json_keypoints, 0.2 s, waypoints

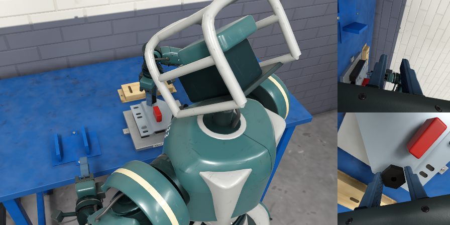R 451 -232 96, 0 0 -100, -34 94 0, 38. L 345 160 162, 83 -55 1, -1 0 100, 24. Base. Camera -186 436 920, 46 -55 -70, -75 -66 3
{"right": {"points": [450.6, -232.4, 216.3, 460.3, -259.5, 96.3, 440.9, -205.2, 96.3]}, "left": {"points": [244.9, 226.1, 161.0, 344.6, 159.8, 184.3, 345.2, 159.9, 140.3]}, "base": [0.0, 0.0, 0.000]}

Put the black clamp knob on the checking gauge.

{"right": {"points": [450.6, -232.4, 214.3, 448.9, -242.4, 94.3, 452.4, -222.3, 94.3]}, "left": {"points": [245.3, 225.8, 161.3, 345.1, 159.5, 184.5, 345.7, 159.6, 140.5]}, "base": [-0.1, 0.0, 0.000]}
